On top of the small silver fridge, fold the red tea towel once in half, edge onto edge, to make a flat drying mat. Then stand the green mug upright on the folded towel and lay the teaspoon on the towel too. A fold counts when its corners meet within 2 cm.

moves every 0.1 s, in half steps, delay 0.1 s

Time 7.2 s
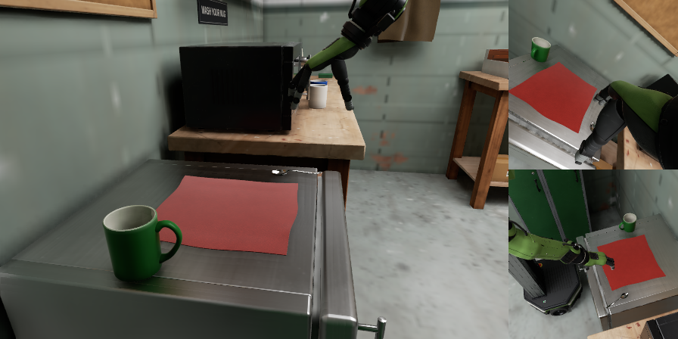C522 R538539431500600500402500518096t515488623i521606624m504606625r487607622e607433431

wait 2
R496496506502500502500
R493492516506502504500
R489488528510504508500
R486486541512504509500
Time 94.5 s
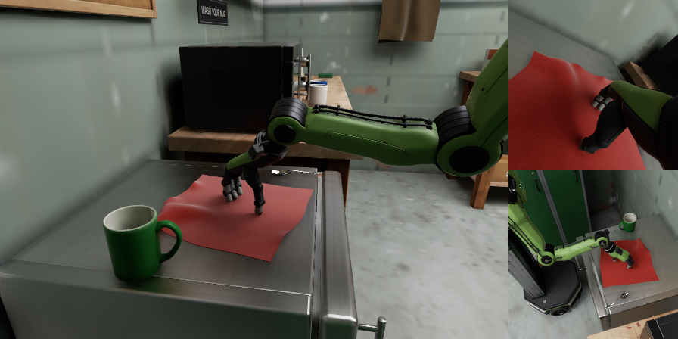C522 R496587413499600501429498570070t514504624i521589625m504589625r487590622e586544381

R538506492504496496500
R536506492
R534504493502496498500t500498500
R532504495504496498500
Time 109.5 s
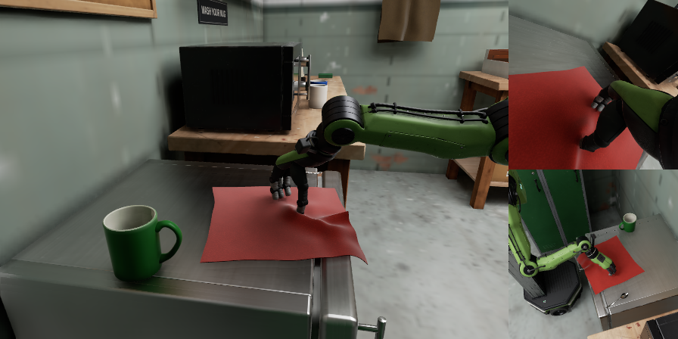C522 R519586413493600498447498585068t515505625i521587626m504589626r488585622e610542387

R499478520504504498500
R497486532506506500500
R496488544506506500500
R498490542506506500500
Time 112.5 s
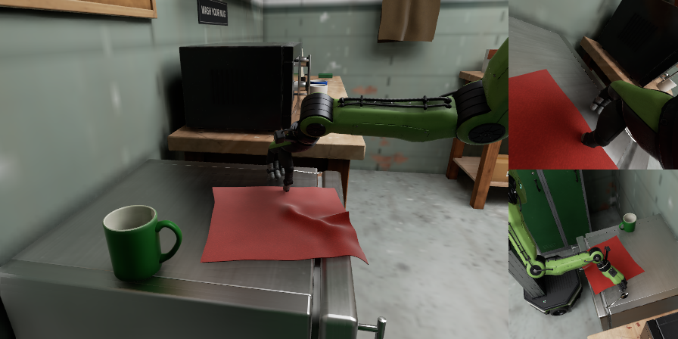C522 R517587441495600508460491591051t515514625i521580625m504579625r488580622e602536397

hold
Rt501500500
R502504504500500500500
hold
Rt503499500
hold
R506504504
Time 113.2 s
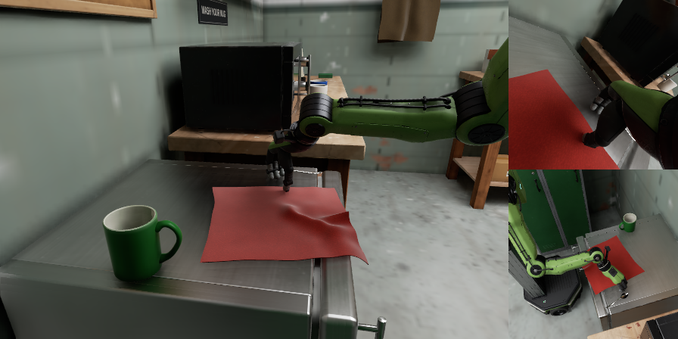C522 R516587441495600508459491591050t514515624i521580625m504579625r488580622e601537397

R512504503500502500500
R518504505500504500500t503499501
R522502507500506500500
R526502509500508500500t500497501
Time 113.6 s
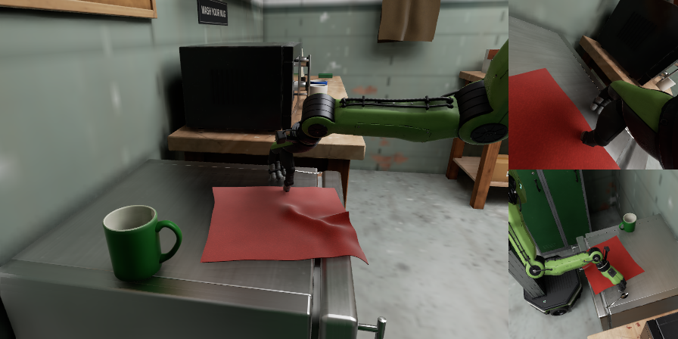C522 R518587441495600508462491592048t518517624i521580625m504579625r488580622e603536397

R530504511500508498500t498496500
R532504511500510498500
R532504509500510500500t496497500
R530502509500510500500t496497500
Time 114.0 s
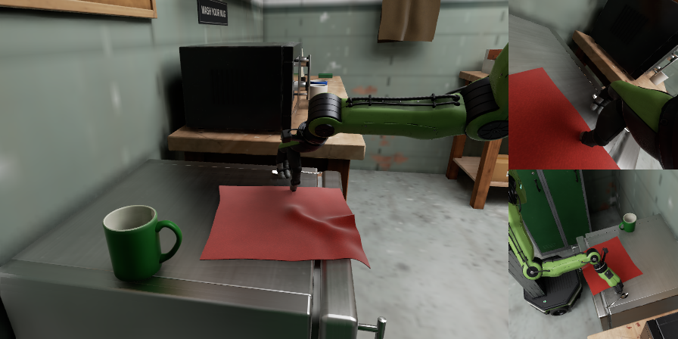C522 R523587442496600508467491594050t518515624i521580625m504579625r488580622e606535399

R528502509500510498500t495497500
R526502509500508498500
R522502507500508500500t496498500
R518502507
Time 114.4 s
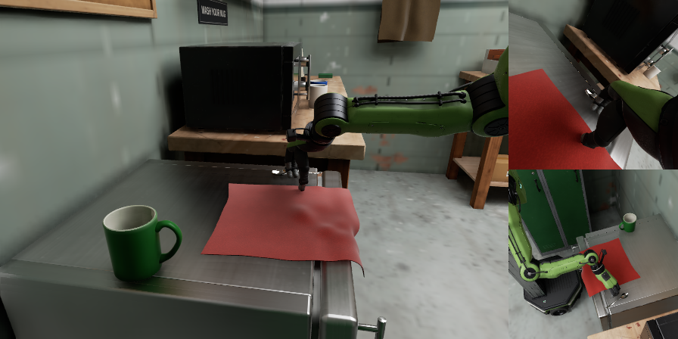C522 R528587442496600508474491596051t515513624i521580625m504579625r488580622e609534400

hold
R506502506500500498500t497499501
hold
R506504504t498500500
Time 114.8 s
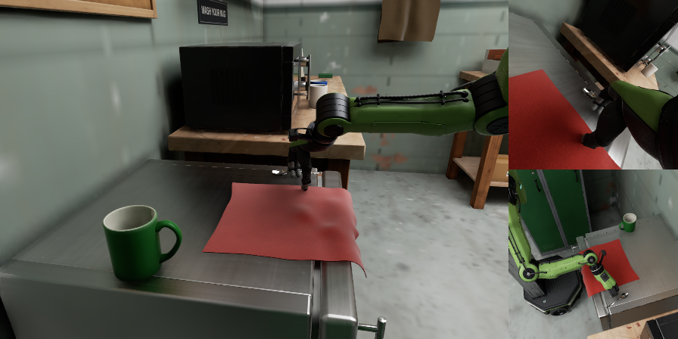C522 R529587443496600508475491596052t514513625i521580625m504579625r488580622e610533400

hold
Rt499500500
hold
hold
